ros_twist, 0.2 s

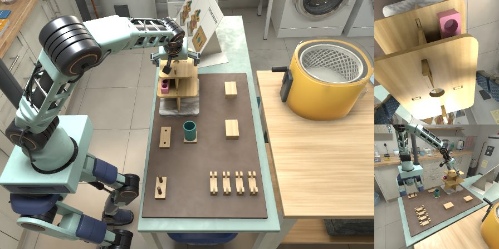R 412 395 210, -3 51 -86, -100 -2 2, 138. Base. Camera 515 -478 953, -6 61 -79, 100 3 -5

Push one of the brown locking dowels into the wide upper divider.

twist: {linear: {x: -0.006, y: -0.009, z: 0.150}, angular: {x: 0.00, y: 0.00, z: 0.00}}
gripper: {position: 0.132}
cmd_vel: {linear: {x: 0.000, y: 0.000}, angular: {z: 0.00}}
